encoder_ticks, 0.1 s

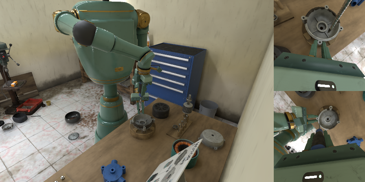R joints 90 6 -114 93 118 -77 25, 350 19 258, -14 2 -99, 98 -14 -14, 29. L joints -11 15 -41 105 5 -55 35, 312 50 84, 56 -31 -77, -47 -88 0, 15. Torso joints 519. Base. Camera 971 -456 676, -72 52 -47, 58 82 1
3076,2112,751,3108,3390,1167,2333,29,1925,2224,1580,3239,2105,1424,2447,15,519,0,0,2048

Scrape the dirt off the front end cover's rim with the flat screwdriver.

3083,2117,743,3117,3381,1200,2423,19,1924,2223,1580,3239,2103,1423,2447,0,519,0,0,2048
